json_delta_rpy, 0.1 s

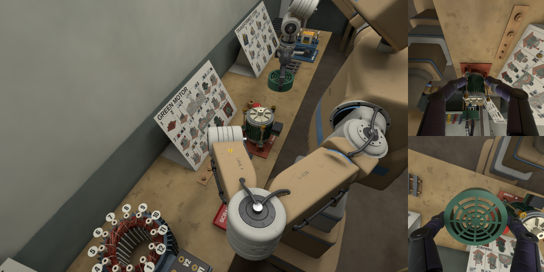R 296 -191 221, 0 0 -100, -26 97 0, 102, tips 0 -60 146, 0 58 147. L 311 235 188, 4 -54 -84, 100 8 0, 33, tips 0 25 146, 0 -25 147. Base. Camera 123 693 862, 38 -54 -76, -87 -49 -9

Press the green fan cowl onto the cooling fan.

{"right": {"position": {"x": 1.5, "y": 9.1, "z": 1.2}, "rotation": {"roll": 0.0, "pitch": 0.0, "yaw": -0.9}, "grip": 0.69}, "left": {"grip": 0.27}}
